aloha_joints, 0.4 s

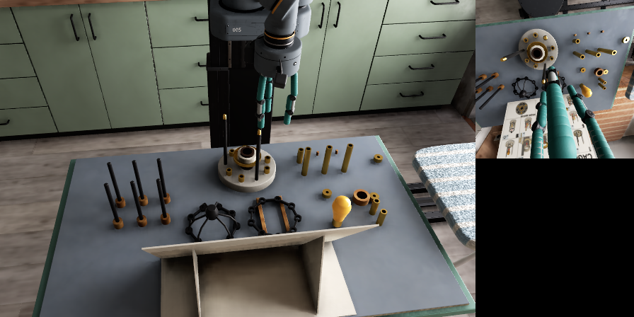R joints -62 75 31 105 -14 52 112, 486 52 251, -1 0 -100, -66 75 0, 60. Torso joints 882. Base. Camera 1279 -61 863, -72 3 -69, 3 100 1
[-1.078, 1.314, 0.536, 1.835, -0.249, 0.909, 1.955, 0.47, 0.882, 0.000, 0.000, 0.000]

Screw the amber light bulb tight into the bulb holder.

[-1.039, 1.180, 0.603, 1.775, -0.236, 0.894, 1.504, 0.46, 0.881, 0.000, 0.000, 0.000]
